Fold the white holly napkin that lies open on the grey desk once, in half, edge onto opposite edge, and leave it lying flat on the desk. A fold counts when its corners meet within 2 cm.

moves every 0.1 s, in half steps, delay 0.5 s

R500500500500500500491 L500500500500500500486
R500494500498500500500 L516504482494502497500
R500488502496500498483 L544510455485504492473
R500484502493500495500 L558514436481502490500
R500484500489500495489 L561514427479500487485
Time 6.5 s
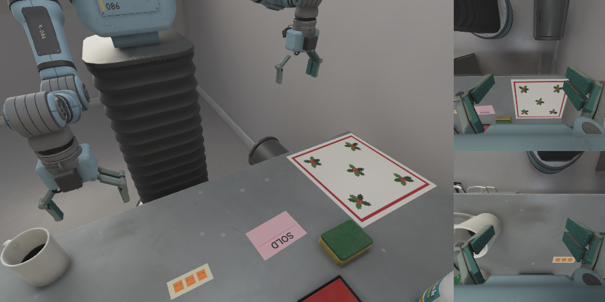C539 R425600327500600500590500543120e400559380 L554573431500600500590500543120e543520490

R500484500487500494500 L560512423479500487500
R498484502487500494489 L556510422481498488480
R498482502489500495500 L552510420483496488500
R498482502491500495489 L550508419483496488480
R500484502490500497500 L548506419485496488500
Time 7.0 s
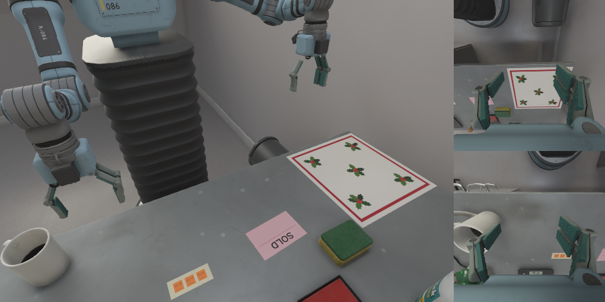C539 R425597328503600494590500543095e399561382 L565575419505599488591501541086e540534480

R500484502488500497489 L548506417487496488480
R500484500488500503500 L544506421490496487500
R500484500488502513490 L539504424490496485492
R502484500490502517500 L535500430492498485500
R504482502490502515490 L534500436494500485500
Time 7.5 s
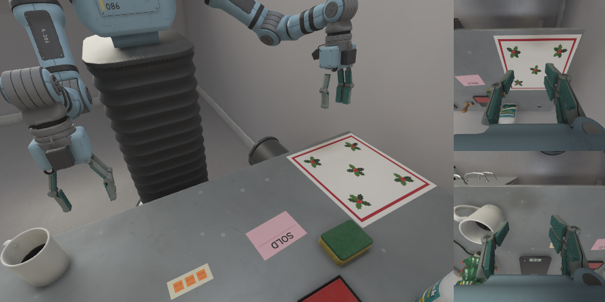C539 R424592328508598483590500543075e397564386 L580578398512596474590500543052e537542458

R502482502492502513500 L531498441496500483500
R500482502493502509489 L527496447498502484500
R500482500494502503500 L517496460499502488500
R498484500492500499489 L506496481499500492500
R498484502493498495500
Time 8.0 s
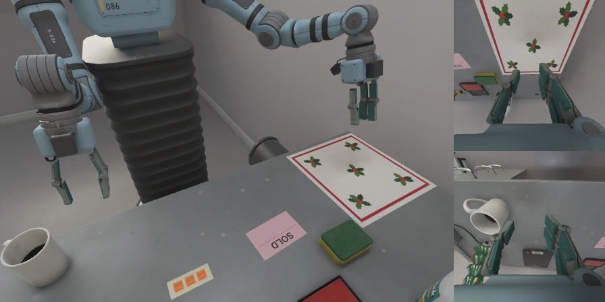C539 R425587328499596472590513541050e404564391 L590580379521592468590495544036e534536437

R498482502493498493500
R500486502495500495500
hold
hold
hold
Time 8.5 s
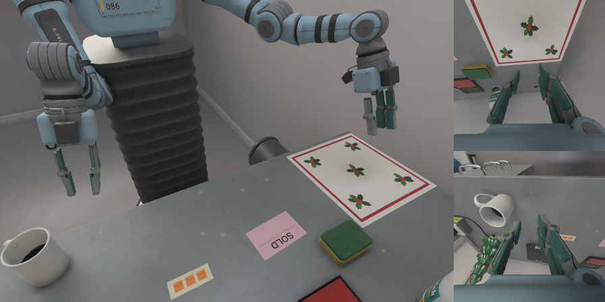C539 R425582329497594465590517540030e407564394 L594579371528590467589488543036e532531429

hold
hold
R500508500e500510500 L500508502e500508500
R500522500e500524500 L500522500e500522500
R498538500e500538500 L500538500e500538500
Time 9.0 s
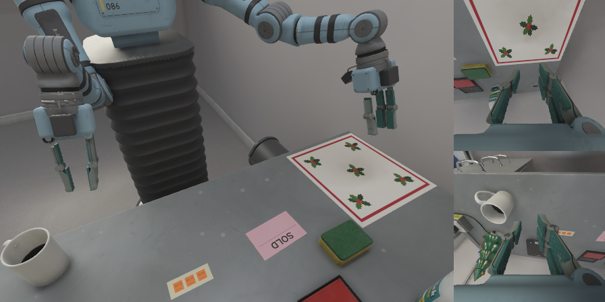C539 R425581329499593463590516540030e407564394 L594579371528590467589488543036e532531429

R498548500e498546504 L500548498e500544500
R500550500e498546504 L500550500e500544500
R500546500e498544504 L500546500e500542500
R500542500e500542502 L500542500e500542500
R500538500e500540500 L500538500e500540500
R500538500e500540500 L498538500e500540500
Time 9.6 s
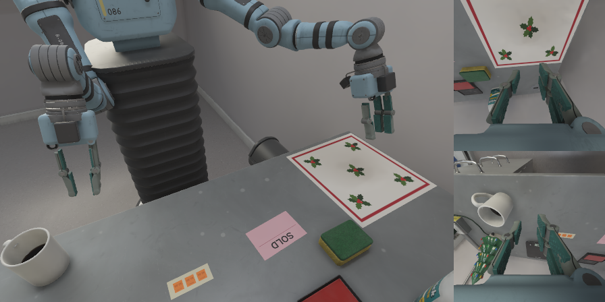C539 R425587329499593463590516540030e407571394 L594585371528590467589488543036e532538429

R500534500e500538500 L500534500e500538500
R500536500e500540500 L500536500e500538500
R500540500e500542500 L500540502e500540500
R500538500e500540500 L500538500e500540500
R498528500e502538496 L500528500e502538500
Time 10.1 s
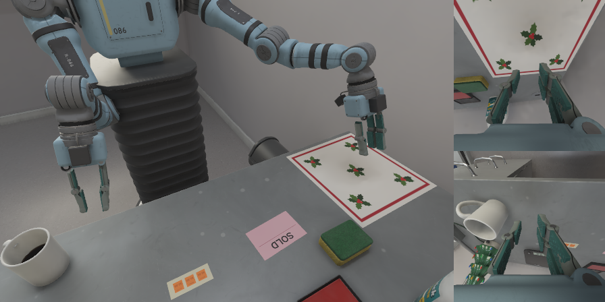C539 R425600329499593463590516540030e407583395 L594598371528590467589488543036e532549429

R498514500e503526494 L500514500e502528500
hold
hold
hold
R500502502
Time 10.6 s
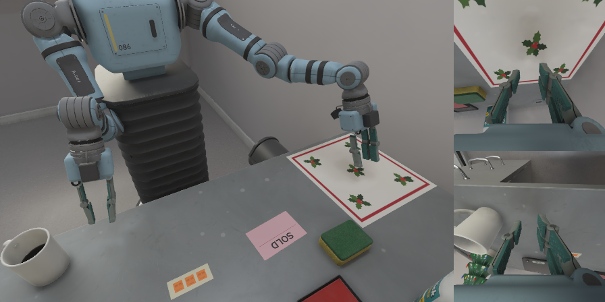C539 R425610329499593463590516540030e407593394 L594608371528590467589488543036e532560429

L498502500
L498512500
L500526500
L500534500
L500538502
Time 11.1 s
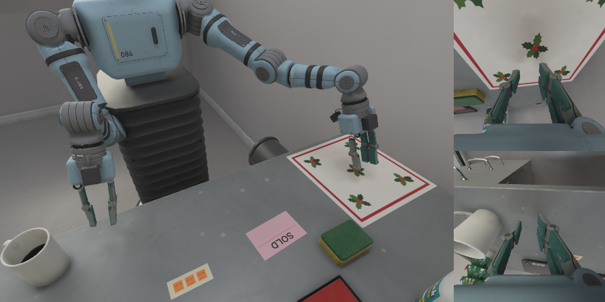C539 R425611329499593463590516540030e407594394 L594609371528590467589488543036e532561429

L500532502
L498524500
L494514503
L484506512504500502500
L469504524507500507500
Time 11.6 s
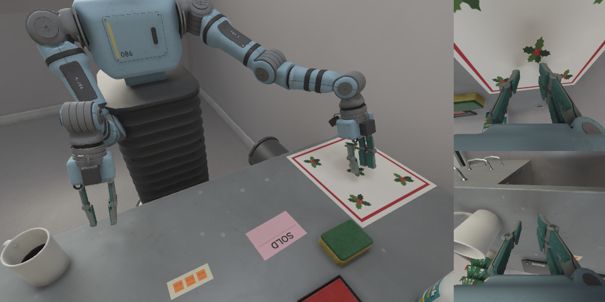C539 R425611329499593463590516540030e407594394 L594615371528590467589488543036e532562429

L452506534513498512500
L437506541516498514500
L430506544516500514500
L426506545516500514500
L426506543516500516500
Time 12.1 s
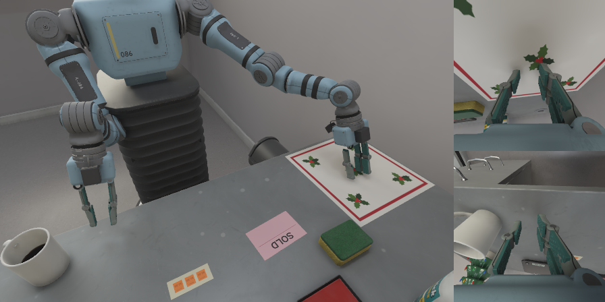C539 R425611329499593463590516540030e407594394 L591619372527591468589488543036e531567432

R508500497500506496500 L425506537516500516500
R519500492503518490500 L426506529516500516500
R526500489506528487500 L430506514516500516500
R527500489507530489500 L438508499518500516500
R529500489507530491500 L439508485518500516500
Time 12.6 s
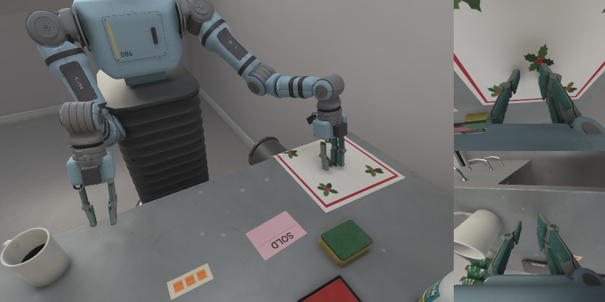C539 R425611329499593463590516540030e407594394 L574619383518596480590492543036e527578441

R529500489507530493500 L443506475514500514500
R529500489507532491500 L441506473505500505500
R527498491507530489500 L439504474489500491500
R527498491510528487500 L435502474482500486500
R527498491510528487500 L433502474483500488500
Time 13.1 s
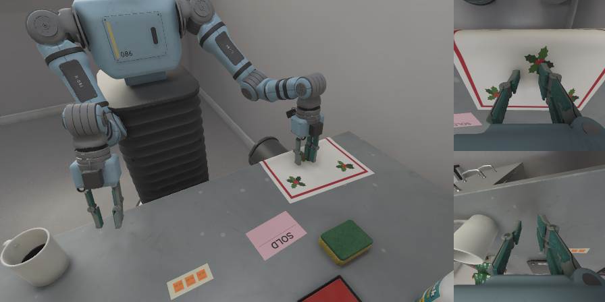C539 R430611327500595468598507520030e411590390 L556620387506600494590497543036e521582437

R527498489512530485500 L433502472489500493500
R528500487514530486500 L433504470495500495500
R526500487516530488500 L431504468496500498500
R526500487518530488497 L429504467
R527500489516530486497 L429504467502500502500
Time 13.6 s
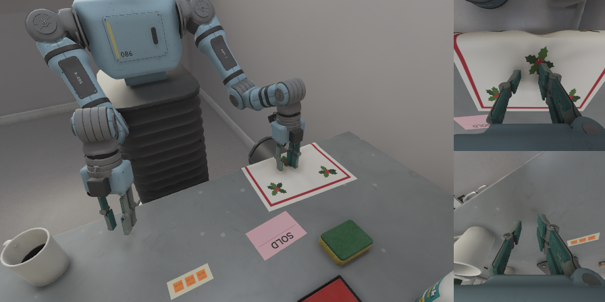C539 R438611324500597476600498492030e415584384 L540620380510599489590495543036e507590434

R527498489512530487497 L430504465503500504500
R527498489510530487500 L428506463511500511500
R527500489510530487500 L434508464518500518500
R521500490507522491500 L459508475514500514500
L485508490
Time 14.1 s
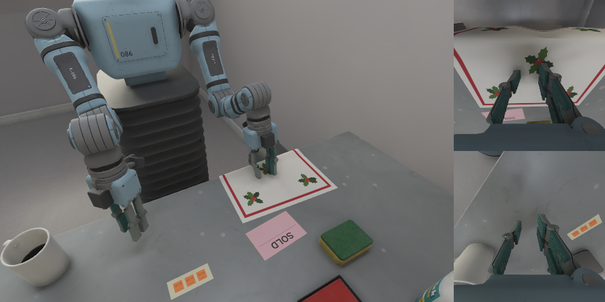C539 R445611321505599489592492463028e416576375 L521619372514598485590494543036e489592427

R502500498500502498500
hold
hold
hold
hold
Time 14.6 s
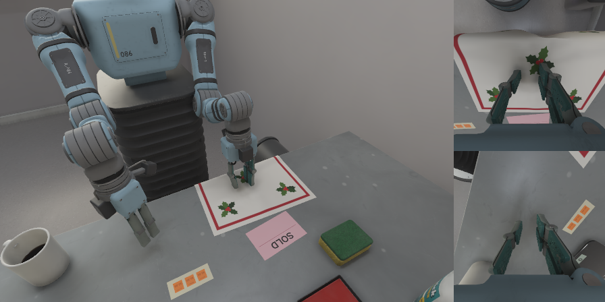C539 R452610319512599496580488441027e416571370 L507620364506600495590497543036e482586418

hold
hold
hold
hold
hold
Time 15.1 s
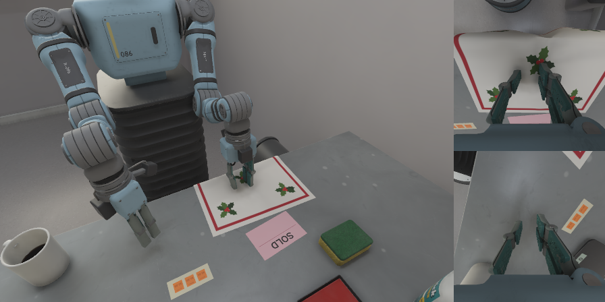C539 R452610319512599496580488441027e416571370 L507620364505600495590497543036e482586418

L500498498484500502500
L500492496469500504500
L505488495468500514500
L509488493477502527500
L511490493488504535500
L510494497498506536500
L506498501504508537500
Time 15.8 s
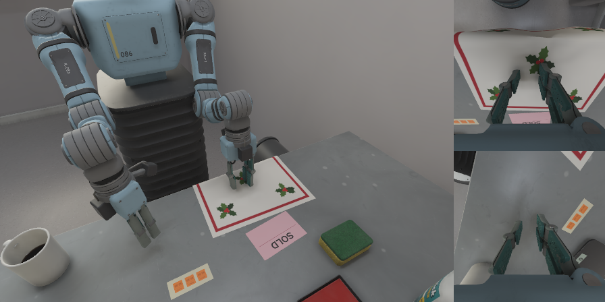C539 R452611318512599496580488441027e416572370 L507619363504599484590503543036e482589421

L503502506506508537500
L501506510504508533500
L497510512505508529500
L482508500502502516500
R502502498502502500500 L461508487501496508500
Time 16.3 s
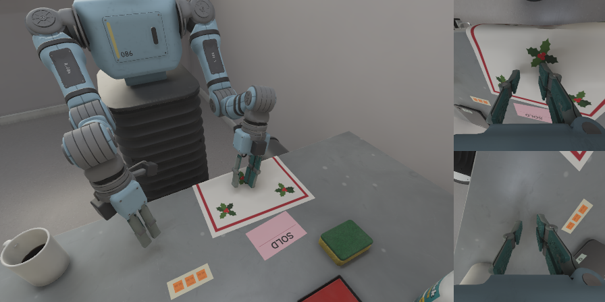C539 R452611319512599496580488441027e416572370 L509618362475594476587533538036e499588425

R511502495504512497500 L440506477500494504500
R519500490509524491500 L427504469498494504500
R526500489511530489500 L423504467498494504500
R527500489511530489500 L423504469500494504500
R527500489509530489500 L429502469500494504500
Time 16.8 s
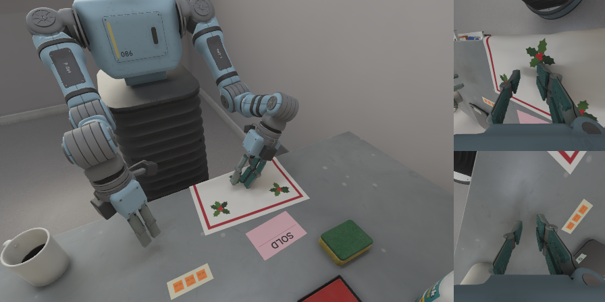C539 R452611319512599496579488440027e416571370 L505618362456588480580548536035e504585425

R527500489510532487500 L433502470498496504500
R527500489510530487500 L449502476498498504500
R526500489509528489500 L462502483
R517500492505518493500 L479502491
hold
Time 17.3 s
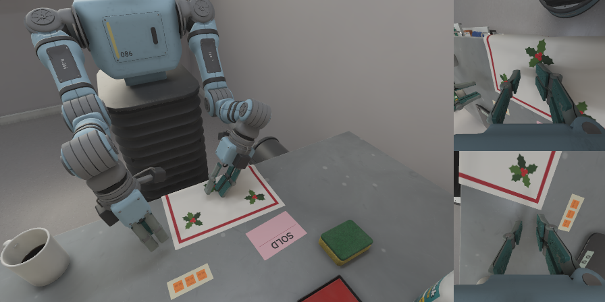C539 R458611316520598502560489421027e417565366 L486618354455586476576551540035e489587420

R500500500500502500500
R500500500
hold
hold
hold
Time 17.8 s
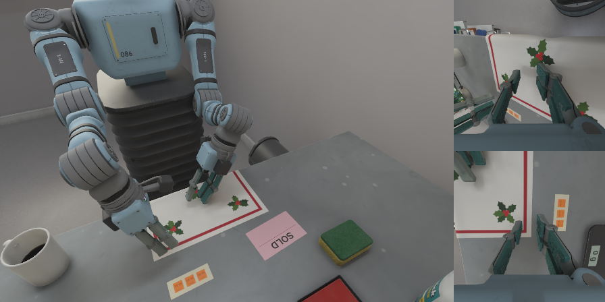C539 R463611314528596503543491410027e417560364 L477618350454585475575552540035e483586418

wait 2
R489520505
R479538510
R483540506
R494530501
R500522500
R500516500500500500492 L500502500500502500500
